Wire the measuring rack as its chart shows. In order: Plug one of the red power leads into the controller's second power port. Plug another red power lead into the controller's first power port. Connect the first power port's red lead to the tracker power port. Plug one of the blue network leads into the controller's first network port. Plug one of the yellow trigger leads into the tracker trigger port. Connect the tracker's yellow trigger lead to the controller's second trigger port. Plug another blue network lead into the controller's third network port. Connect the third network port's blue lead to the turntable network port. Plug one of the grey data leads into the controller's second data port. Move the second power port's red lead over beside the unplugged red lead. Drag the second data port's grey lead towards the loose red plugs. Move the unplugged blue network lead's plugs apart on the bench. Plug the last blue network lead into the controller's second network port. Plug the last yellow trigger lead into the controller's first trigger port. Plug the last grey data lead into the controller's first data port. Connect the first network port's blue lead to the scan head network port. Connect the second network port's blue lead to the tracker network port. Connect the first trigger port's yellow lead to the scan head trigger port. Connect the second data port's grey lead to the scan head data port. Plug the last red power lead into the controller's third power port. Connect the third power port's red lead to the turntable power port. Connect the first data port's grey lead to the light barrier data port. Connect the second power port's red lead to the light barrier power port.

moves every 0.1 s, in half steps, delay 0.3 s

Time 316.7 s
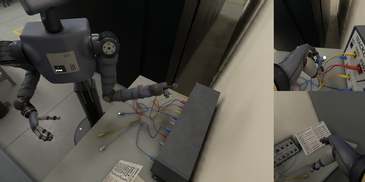C550 R396683338589546498508480402096t515488623i521606624m504606625r487607622l472604602e333672440 L558699408545589498490503401004t518467607i519440609m507455562r489457556l478458551e461688397

L521510442499540498500e548500574
L530508457499522498500e544498529
L525506474497510500500
L513502488498506501500
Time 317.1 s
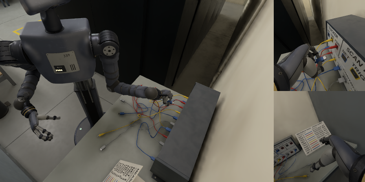C550 R396683338589546498508480402096t515488623i521606624m504606625r487607622l472604602e333672440 L560701392543588481452505413004t518467607i519440609m507455562r489457556l478458551e464691420

L505500496
hold
hold
hold
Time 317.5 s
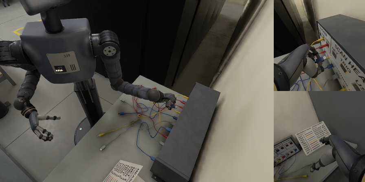C550 R396683338589546498508480402096t515488623i521606624m504606625r487607622l472604602e333672440 L564702386541588477445504417004t518467607i519440609m507455562r489457556l478458551e471691423

L516500491500506500500
L531500484500512500500
L531500484500510500500
L522500486
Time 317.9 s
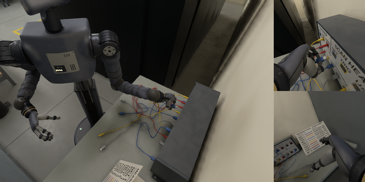C550 R396683338589546498508480402096t515488623i521606624m504606625r487607622l472604602e333672440 L564702386541588477444504417004t518467607i519440609m507455562r489457556l478458551e471691423

L514498489
L511498492
L510500493
L512500493
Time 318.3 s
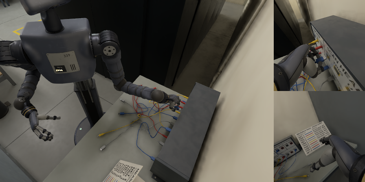C550 R396683338589546498508480402096t515488623i521606624m504606625r487607622l472604602e333672440 L570702383539588475440504420004t518467607i519440609m507455562r489457556l478458551e476690422

hold
hold
Lt502477484i505524481
hold
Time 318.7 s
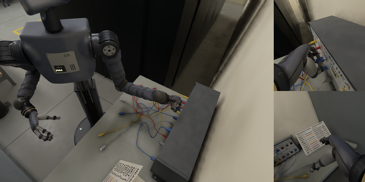C550 R396683338589546498508480402096t515488623i521606624m504606625r487607622l472604602e333672440 L572702382539588475440504420004t518467607i518440609m507455562r489457556l478458551e478690420

L504498495
L506496491
L506494485
L507494482
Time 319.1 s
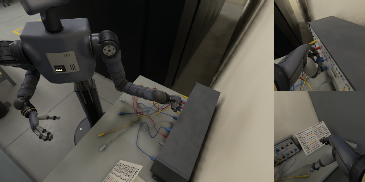C550 R396683338589546498508480402096t515488623i521606624m504606625r487607622l472604602e333672440 L572702382539588475440504420004t517467607i518440609m507455562r489457556l478458551e478690420

L507496482
L508496481
L512498479
L513498478
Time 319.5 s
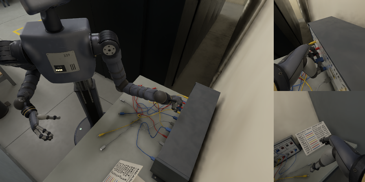C550 R396683339589546498508480402096t515488623i521606624m504606625r487607622l472604602e333672440 L573701381539589475440504420004t516467607i518440609m507455562r489457556l478458551e479690419

L514498475t505478486
Lt506477485i506525482
hold
hold
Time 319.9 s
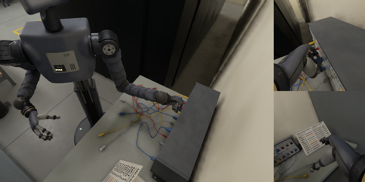C550 R396683339589546498508480402096t515488623i521606624m504606625r487607622l472604602e333672440 L574701380539589475441504420004t514466606i518439609m507455562r489457556l478458551e481690418

hold
hold
L501500494500500500500t503488493i503514492
L495498504t499500500i500501500
L494498505t500501500i500499500
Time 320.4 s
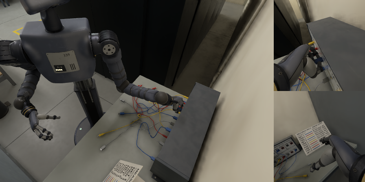C550 R396683339589546498508480402096t515488623i521606624m504606625r487607622l472604602e333672440 L574701379540588475441504420004t516466606i518439609m507455562r489457556l478458551e481690417

Lt499503501i499497500
L497500502t500504500i500496500
L498500504500498500500t500507500i499493499m500501503r500501502l500501501
Lt501505499i500495498m500501507r500502506l501502505
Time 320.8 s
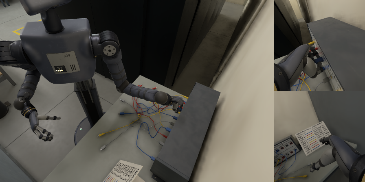C550 R396683338589546498508480402096t515488623i521606624m504606625r487607622l472604602e333672440 L574701379540588475440504420006t516468607i518437610m507455562r489457556l478458551e480690418

R502500499 Lm500502507r500501504l500501503
L498496501i500500499m500500506r500501503l501501505
L482476506500502500500t501500500i500501500m500500505r500501505l501501504
L462462509500508500500
